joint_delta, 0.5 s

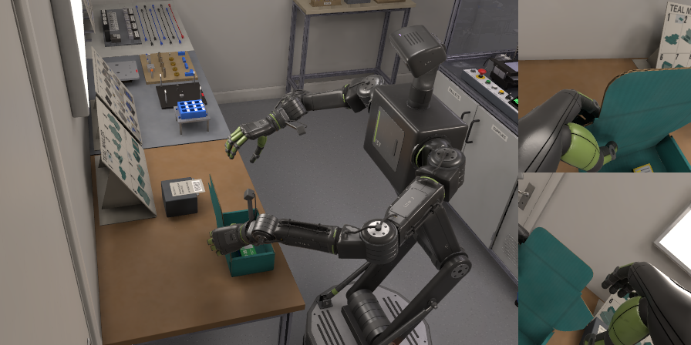R joints 52 44 -46 129 23 -78 52, 521 -138 280, 46 9 -88, 87 16 47, 69, tips 15 5 125, 21 89 125, 4 89 125, -12 90 121, -27 91 109. L joints 77 33 -89 71 99 -33 44, 626 60 152, -15 -70 -69, -99 5 16, 20, tips 16 -31 123, 21 -66 125, 4 -68 125, -12 -67 122, -27 -69 109. Torso joints 472. Base. Camera 908 1225 1278, -25 -76 -60, -96 28 4

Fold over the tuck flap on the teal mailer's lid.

Rt500500500i500500500m500500500r500500500l500500500 L500500500500500500500489t500495500i500504500m500505500r500504500l500504500 B500500500
